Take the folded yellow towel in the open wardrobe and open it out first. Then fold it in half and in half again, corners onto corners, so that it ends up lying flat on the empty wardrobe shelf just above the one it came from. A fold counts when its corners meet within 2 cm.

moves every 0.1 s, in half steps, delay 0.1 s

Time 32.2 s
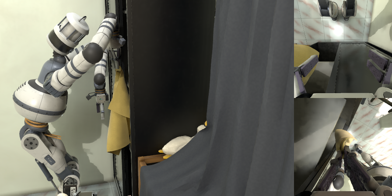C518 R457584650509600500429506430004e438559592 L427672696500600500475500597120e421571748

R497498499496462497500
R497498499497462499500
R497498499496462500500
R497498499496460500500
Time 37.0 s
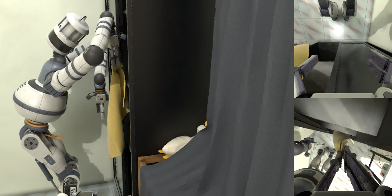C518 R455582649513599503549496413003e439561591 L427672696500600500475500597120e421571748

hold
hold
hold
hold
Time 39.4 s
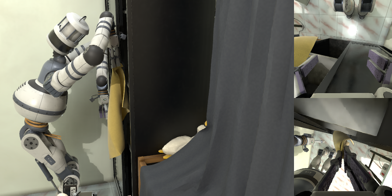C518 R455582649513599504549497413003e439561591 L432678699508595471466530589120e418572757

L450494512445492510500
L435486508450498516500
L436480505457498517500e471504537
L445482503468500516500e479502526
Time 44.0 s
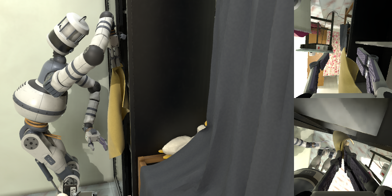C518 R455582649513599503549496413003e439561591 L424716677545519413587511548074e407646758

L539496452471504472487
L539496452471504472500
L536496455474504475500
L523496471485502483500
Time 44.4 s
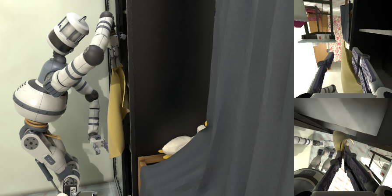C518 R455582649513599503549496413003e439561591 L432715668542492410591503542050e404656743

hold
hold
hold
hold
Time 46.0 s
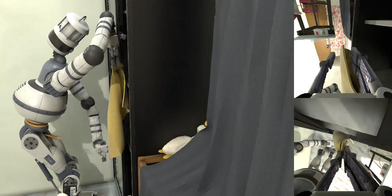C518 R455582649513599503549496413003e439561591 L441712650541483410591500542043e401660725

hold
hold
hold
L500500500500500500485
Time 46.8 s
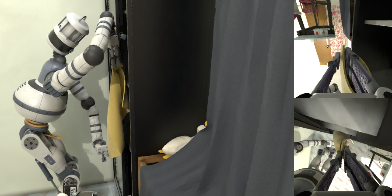C518 R455582649513599503549496413003e439561591 L441712650541483410591500542014e401660725

L500500500500500500493
L500500500500500500495
hold
hold
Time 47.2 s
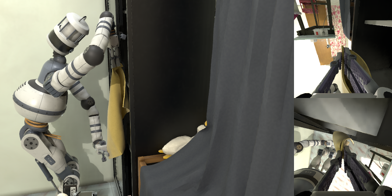C518 R455582649513599503549496413003e439561591 L441712650541483410591500542005e401660725

hold
hold
hold
hold
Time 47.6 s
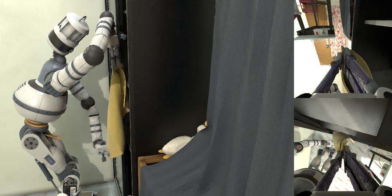C518 R455582649513599503549496413003e439561591 L441712650541483410591500542003e401660725

hold
hold
hold
hold
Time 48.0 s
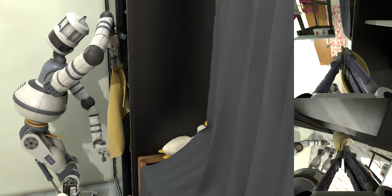C518 R455582649513599503549496413003e439561591 L441712650541483410591500542003e401660725

hold
hold
hold
hold
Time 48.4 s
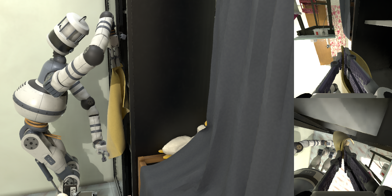C518 R455582649513599503549496413003e439561591 L441712650541483410591500542003e401660725

hold
hold
hold
hold
hold
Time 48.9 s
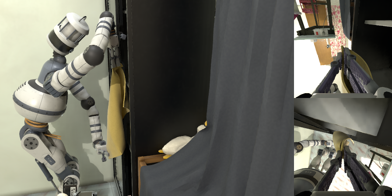C518 R455582649513599503549496413003e439561591 L441712650541483410591500542003e401660725

hold
hold
hold
R499502498 L496498506502502499500
R499516494 L485496537511504499500e527476563
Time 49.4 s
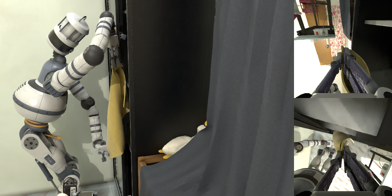C518 R455582649513599503549496413003e439561591 L441712650541483410591500541003e401660725

R497532490499500503500 L470490571521506498500
R498544487 L460482594528508497500
R498546483497500504500 L454478601530512496500
R497548481500498504500 L456476600530512496500
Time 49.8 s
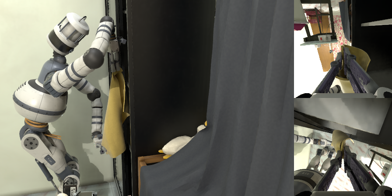C518 R455588647512599503549496413003e439563588 L435710664538498408592493538003e408652742

R496550484500498504500 L459476597530512496500
R496550484 L462474590530512496500e508416583
R498550483497500504500 L465474587531512496500
R498548483498500505500 L470470578532512497500
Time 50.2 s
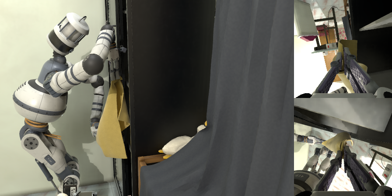C518 R454598644510599503549497413003e439569582 L427705683532517407594484530003e412635762

R498550483 L472470570532512497500
R496550484499500503500 L480470559533510499500
R496550482499502503500 L485470550532508502500
R496548484499504503500 L490466543532504506500
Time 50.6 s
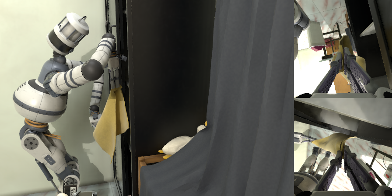C518 R454609641508600501548497413003e438574578 L422699696527538411595478520003e412617773

R497548481499506503500 L493464539535500512500
R497548481501506502500 L494460537536496513500
R496548479501508502500 L495458534537494515500
R497548481500508504500 L496454531535494516500
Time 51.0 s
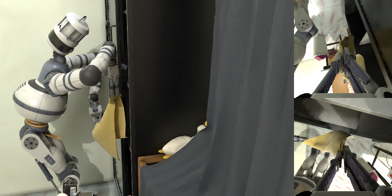C518 R453619637506600501545498411003e437579573 L420691704525559423597481517003e410599778

R497546481499508503500 L496452531535496516500
R497548481499508503500 L499450530535496516500
R498548479501508502500 L501448529537496515500
R496548479501508502500 L502448526537494515500
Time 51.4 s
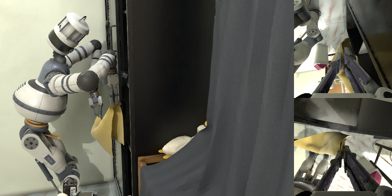C518 R453629633504600500539499408003e435584569 L420681710521578441598487517003e410577771

R496548479501510502500 L502446526538494517500
R496550482499510503500 L504444521536494518500
R496550484499510503500 L504444518535494516500
R498548487501508502500 L504446516534494514500
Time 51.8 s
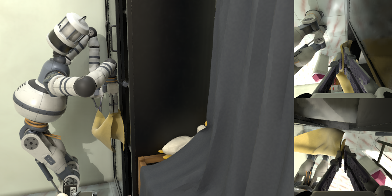C518 R452639629502600500534499406003e432589565 L421670715514592463598493519003e407555756

R496544488501508502500 L496450506530496519500e455454478
R496546491501508502500 L500450504530496516500e462484530
R496550493498508501500e495526494 L509446509535494512500e471504555
R496554496498510501500 L516442510533492508500e481506543
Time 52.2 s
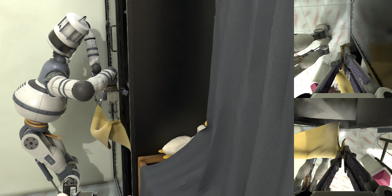C518 R452648627501600500529500404003e430593563 L420660716504599484598499521003e398544750

R494560496500512500500 L508440498522492509500e485508532
R494564501502512499500 L504436487510494506500e482508536
R490574507500514500500 L505428475502494504500e481512538
R489580514500514500500 L507422461496496502500e486512534
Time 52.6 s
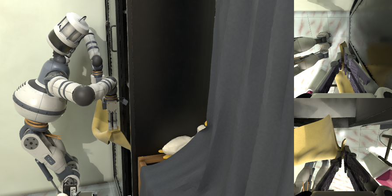C518 R451661627500600500522500402003e430598562 L422647715501600497597499525003e393545758

R487586520502514499500 L509416446494496501500e498518528
R487588524502514499500 L510412435491496500500e513520518
R487590527502516499500 L511410428491496500500e528522506
R485590528502516499500 L513412424491496500500e537520493
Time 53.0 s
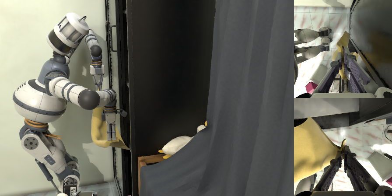C518 R448678631499600499512499401003e435603566 L423630704502600494596500528003e392548763

R485588528501514497500 L513416422491496500500e545520482
R487582527501514497500 L511420423489496501500e546518475
R488572526502514499500 L510428430489496501500e544518471
R491562522502516499500 L510440439491494500500e539518471
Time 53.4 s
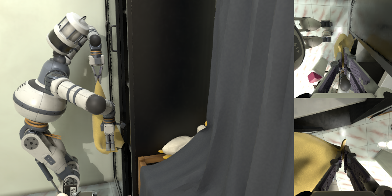C518 R445696636500600499502499400003e441611573 L426613690503599489596500529003e399551760

R494548519502516499500 L509452451491494500500e530512476
R496534513502514499512 L505466464491496500500e516504483
R497518508502512499500 L504480480
R497508504500508500539 L502492490496498500500
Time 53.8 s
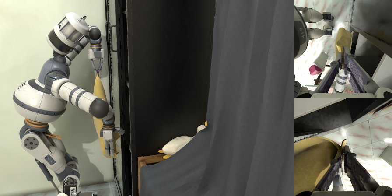C518 R444705640500600500493500400003e443618578 L427605681504599484595502532003e405552755

L501496497497498499500
hold
hold
hold
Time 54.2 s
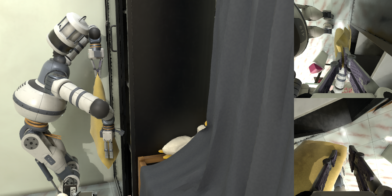C518 R444705640500600500490500400042e443618579 L427604680504598483595501533003e405552755

hold
R500500500500500500527
hold
hold
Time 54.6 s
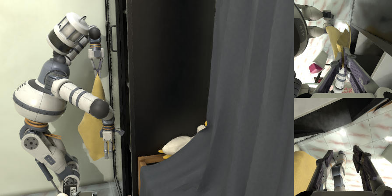C518 R444705640500600500490500400065e443618579 L427604680504598483595502533003e405552755

hold
hold
hold
hold
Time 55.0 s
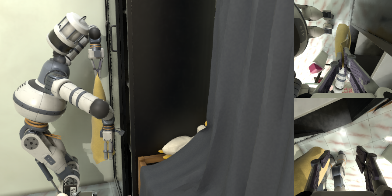C518 R444705640500600500490500400070e443618579 L427604680504598483595502533003e405552755

hold
hold
hold
hold
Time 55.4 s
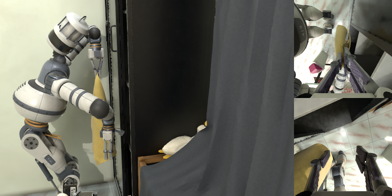C518 R444705640500600500490500400070e443618579 L427604680504598483595502533003e405552755

hold
hold
hold
hold
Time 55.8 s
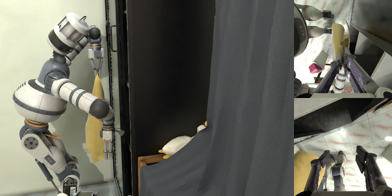C518 R444705640500600500490500400070e443618579 L427604680504598483595502533003e405552755

hold
hold
hold
hold
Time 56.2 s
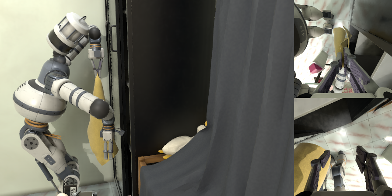C518 R444705640500600500490500400070e443618579 L427604680504598483595502533003e405552755

hold
hold
hold
hold
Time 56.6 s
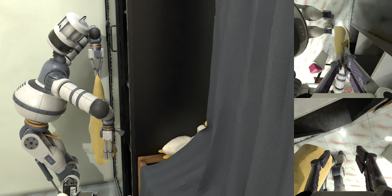C518 R444705640500600500490500400070e443618579 L427604680504598483595502533003e405552755

hold
hold
hold
hold
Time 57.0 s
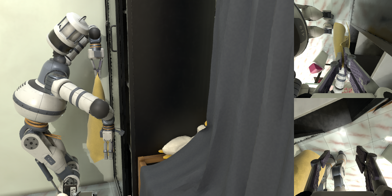C518 R444705640500600500490500400070e443618579 L427604680504598483595502533003e405552755

hold
hold
hold
hold
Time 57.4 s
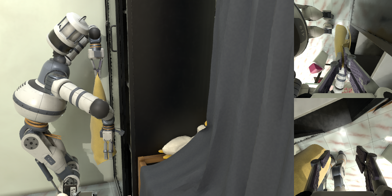C518 R444705640500600500490500400070e443618579 L427604680504598483595502533003e405552755

hold
hold
hold
hold
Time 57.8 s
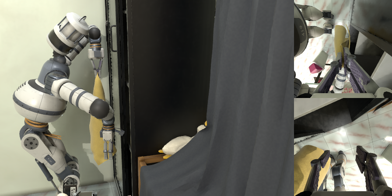C518 R444705640500600500490500400070e443618579 L427604680504598483595502533003e405552755

hold
hold
hold
hold
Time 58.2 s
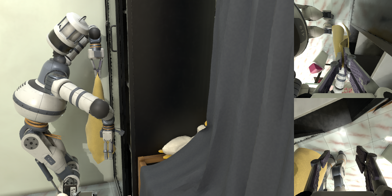C518 R444705640500600500490500400070e443618579 L427604680504598483595502533003e405552755

hold
hold
hold
hold
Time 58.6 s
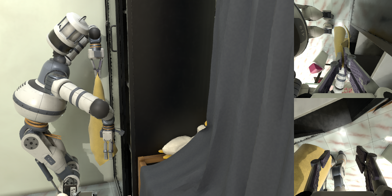C518 R444705640500600500490500400070e443618579 L427604680504598483595502533003e405552755

hold
hold
hold
hold
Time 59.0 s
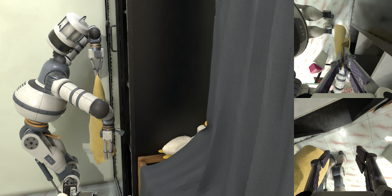C518 R444705640500600500490500400070e443618579 L427604680504598483595502533003e405552755

hold
hold
hold
hold
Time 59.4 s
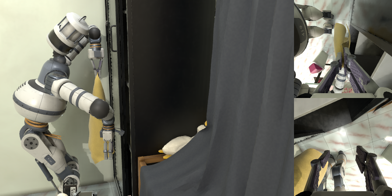C518 R444705640500600500490500400070e443618579 L427604680504598483595502533003e405552755

hold
hold
hold
hold
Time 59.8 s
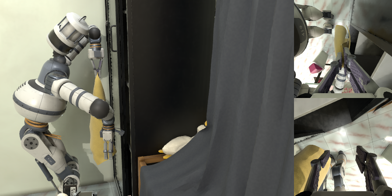C518 R444705640500600500490500400070e443618579 L427604680504598483595502533003e405552755

hold
hold
hold
hold
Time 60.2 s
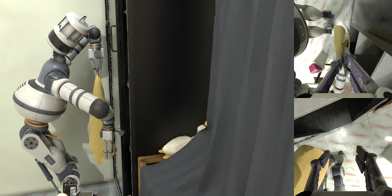C518 R444705640500600500490500400070e443618579 L427604680504598483595502533003e405552755

hold
hold
hold
hold
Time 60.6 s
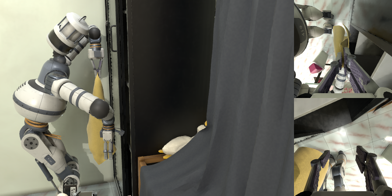C518 R444705640500600500490500400070e443618579 L427604680504598483595502533003e405552755

hold
hold
hold
hold
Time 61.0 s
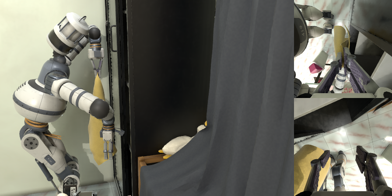C518 R444705640500600500490500400070e443618579 L427604680504598483595502533003e405552755

hold
hold
hold
hold
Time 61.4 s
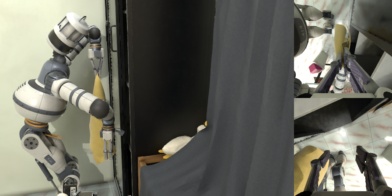C518 R444705640500600500490500400070e443618579 L427604680504598483595502533003e405552755

hold
hold
hold
hold
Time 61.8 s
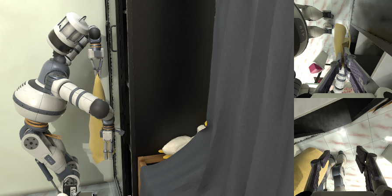C518 R444705640500600500490500400070e443618579 L427604680504598483595502533003e405552755

hold
hold
hold
hold
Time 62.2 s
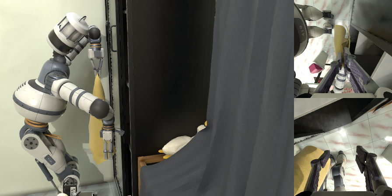C518 R444705640500600500490500400070e443618579 L427604680504598483595502533003e405552755

hold
hold
hold
hold
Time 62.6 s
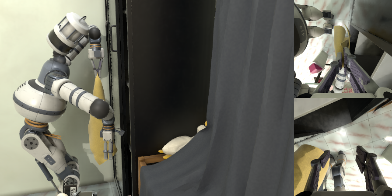C518 R444705640500600500490500400070e443618579 L427604680504598483595502533003e405552755

hold
hold
hold
hold
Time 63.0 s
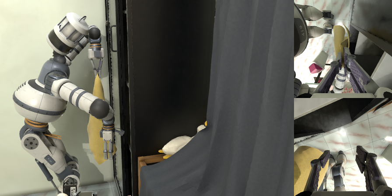C518 R444705640500600500490500400070e443618579 L427604680504598483595502533003e405552755

hold
hold
hold
hold
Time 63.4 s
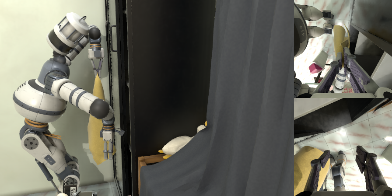C518 R444705640500600500490500400070e443618579 L427604680504598483595502533003e405552755

hold
hold
hold
hold
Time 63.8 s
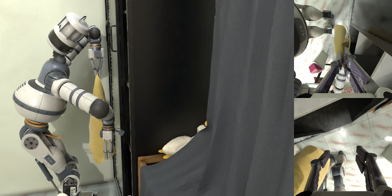C518 R444705640500600500490500400070e443618579 L427604680504598483595502533003e405552755

hold
hold
hold
hold
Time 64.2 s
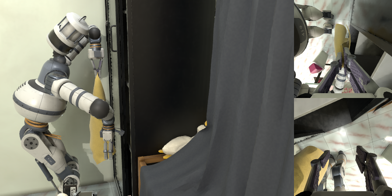C518 R444705640500600500490500400070e443618579 L427604680504598483595502533003e405552755

hold
hold
hold
hold
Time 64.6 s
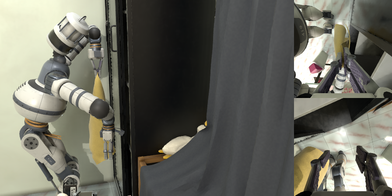C518 R444705640500600500490500400070e443618579 L427604680504598483595502533003e405552755

hold
hold
hold
hold
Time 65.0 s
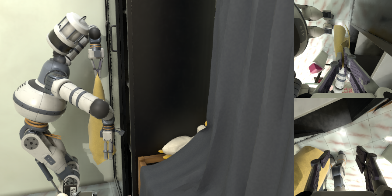C518 R444705640500600500490500400070e443618579 L427604680504598483595502533003e405552755

hold
hold
hold
hold
